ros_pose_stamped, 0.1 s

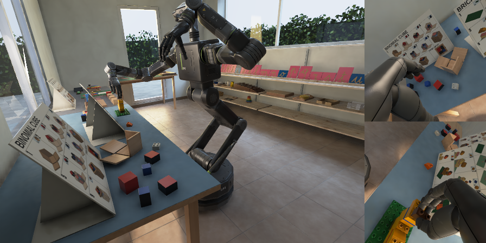R 483 -329 878, 1 2 -100, 9 100 2, 10, tips 16 34 124, 23 60 125, 6 58 126, -10 43 56, -22 42 50. L 377 341 1127, 0 0 -100, -100 0 0, 96, tips 15 12 123, 21 -106 124, 4 -106 125, -13 -107 122, -28 -104 102. Base. Camera 793 1081 1146, -48 -81 -34, -85 53 -6
right_pose: {position: {x: 0.4829, y: -0.3294, z: 0.8781}, orientation: {x: 0.047, y: 0.999, z: 0.009, w: 0.003}}
right_gripper: {position: 0.0099}
right_thumb: {thumb_x: 0.0158, thumb_y: 0.0342, thumb_z: 0.1240}
right_index: {index_x: 0.0232, index_y: 0.0600, index_z: 0.1251}
right_middle: {middle_x: 0.0064, middle_y: 0.0583, middle_z: 0.1257}
right_ring: {ring_x: -0.0100, ring_y: 0.0429, ring_z: 0.0555}
right_little: {little_x: -0.0220, little_y: 0.0421, little_z: 0.0505}
left_pose: {position: {x: 0.3770, y: 0.3413, z: 1.1273}, orientation: {x: -0.708, y: 0.707, z: 0.000, w: 0.003}}
left_gripper: {position: 0.0960}
left_thumb: {thumb_x: 0.0150, thumb_y: 0.0120, thumb_z: 0.1231}
left_index: {index_x: 0.0211, index_y: -0.1057, index_z: 0.1242}
left_middle: {middle_x: 0.0040, middle_y: -0.1062, middle_z: 0.1253}
left_ring: {ring_x: -0.0125, ring_y: -0.1069, ring_z: 0.1215}
left_little: {little_x: -0.0281, little_y: -0.1044, little_z: 0.1022}
base: {forward: 0.0000, left: 0.0000, turn_left: 0.000}

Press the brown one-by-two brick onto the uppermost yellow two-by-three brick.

right_pose: {position: {x: 0.4831, y: -0.3283, z: 0.8772}, orientation: {x: 0.014, y: 1.000, z: 0.021, w: 0.009}}
right_gripper: {position: 0.0000}
right_thumb: {thumb_x: 0.0181, thumb_y: 0.0582, thumb_z: 0.1143}
right_index: {index_x: 0.0217, index_y: 0.0493, index_z: 0.1214}
right_middle: {middle_x: 0.0055, middle_y: 0.0447, middle_z: 0.1195}
right_ring: {ring_x: -0.0101, ring_y: 0.0431, ring_z: 0.0555}
right_little: {little_x: -0.0213, little_y: 0.0412, little_z: 0.0509}
left_pose: {position: {x: 0.3769, y: 0.3413, z: 1.1273}, orientation: {x: -0.708, y: 0.707, z: -0.001, w: 0.003}}
base: {forward: 0.0002, left: 0.0001, turn_left: 0.000}
